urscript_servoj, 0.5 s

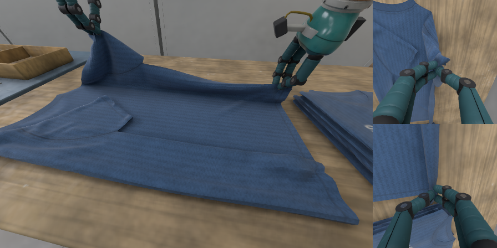R joints 76 38 -62 85 66 -83 48, 553 -85 72, 23 5 -97, 95 21 24, 0, tips 0 -7 146, 12 5 147, -12 4 147. L joints 62 83 -46 102 -91 91 45, 456 391 174, 9 2 -100, 98 18 9, 0, tips 0 9 145, 12 -3 147, -12 -4 146. Torso joints 483. Base. Head 22 45. Camera 183 31 221, 66 27 -71, 37 -93 0
servoj([1.3251, 0.6545, -1.0810, 1.4798, 1.1480, -1.4463, 0.8291]) # right
rq_move(255) # right
set_thumb([0.000, -0.007, 0.146]) # right
set_index([0.012, 0.005, 0.147]) # right
set_middle([-0.012, 0.004, 0.147]) # right
servoj([1.0908, 1.4450, -0.7948, 1.7775, -1.5875, 1.5919, 0.7777]) # left
rq_move(255) # left
set_thumb([0.000, 0.009, 0.145]) # left
set_index([0.012, -0.003, 0.147]) # left
set_middle([-0.012, -0.004, 0.146]) # left
set_torso([0.483])
set_base([0.000, 0.000, 0.0000])
set_head([0.3844, 0.7852])

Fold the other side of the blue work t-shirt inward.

servoj([1.3104, 0.6429, -1.0891, 1.4614, 1.1485, -1.4344, 0.8205]) # right
rq_move(254) # right
set_thumb([0.000, 0.014, 0.133]) # right
set_index([0.012, -0.013, 0.138]) # right
set_middle([-0.012, -0.013, 0.138]) # right
servoj([1.0864, 1.4301, -0.8126, 1.7627, -1.5947, 1.5878, 0.7732]) # left
rq_move(254) # left
set_thumb([0.000, -0.012, 0.133]) # left
set_index([0.012, 0.015, 0.137]) # left
set_middle([-0.012, 0.013, 0.138]) # left
set_torso([0.487])
